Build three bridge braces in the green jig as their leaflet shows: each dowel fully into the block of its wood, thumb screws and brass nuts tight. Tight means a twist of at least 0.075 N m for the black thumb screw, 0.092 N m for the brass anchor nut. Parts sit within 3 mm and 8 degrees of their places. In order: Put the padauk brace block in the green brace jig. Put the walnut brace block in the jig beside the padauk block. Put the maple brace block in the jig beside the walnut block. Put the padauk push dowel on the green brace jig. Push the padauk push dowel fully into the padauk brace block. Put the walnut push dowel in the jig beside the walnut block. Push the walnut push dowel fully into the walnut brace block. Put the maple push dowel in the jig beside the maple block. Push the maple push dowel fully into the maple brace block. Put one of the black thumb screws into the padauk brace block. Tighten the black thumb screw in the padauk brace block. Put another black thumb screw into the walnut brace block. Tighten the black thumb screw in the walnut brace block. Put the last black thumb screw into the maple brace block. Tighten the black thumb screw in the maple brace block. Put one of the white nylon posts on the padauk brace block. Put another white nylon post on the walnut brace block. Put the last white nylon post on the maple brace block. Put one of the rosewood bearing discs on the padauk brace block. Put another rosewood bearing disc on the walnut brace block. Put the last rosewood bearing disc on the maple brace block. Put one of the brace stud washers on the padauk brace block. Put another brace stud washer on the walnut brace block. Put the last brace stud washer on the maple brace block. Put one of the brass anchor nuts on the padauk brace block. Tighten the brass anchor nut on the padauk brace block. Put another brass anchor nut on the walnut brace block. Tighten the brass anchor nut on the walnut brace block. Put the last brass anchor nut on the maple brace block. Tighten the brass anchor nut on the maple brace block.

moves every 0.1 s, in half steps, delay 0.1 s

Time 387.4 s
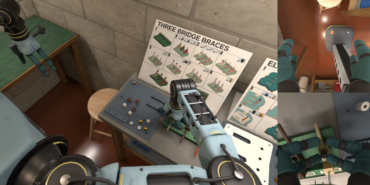C554 R537667334500600500425501567008t519488609i519512609m481512609r481488609e540592261 L401628376500600500585500447112t519566631i519434631m481434631r481566631e331545360

R523500491500350500500t500505500i500495500m500495500r500505500
R520500496500372500500
R514498497500406500500t500505500i500495500m500495500r500505500
R505500497500456500500t500505500i500495500m500501500r500499500
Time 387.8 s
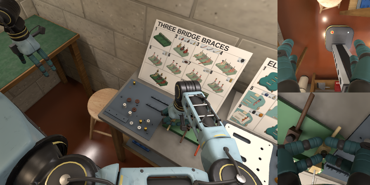C554 R541667333500600500400500493001t519492609i519509609m481510610r481490610e540591259 L401628376500600500585500447112t519566631i519434631m481434631r481566631e332544360

R497500497500506500500t500501499i500499499m500497498r500503498
R489500498500564500500t500501498i500497497m500495496r500505496e501494504
R482500500500608498500i500498497
R478500505500638498500
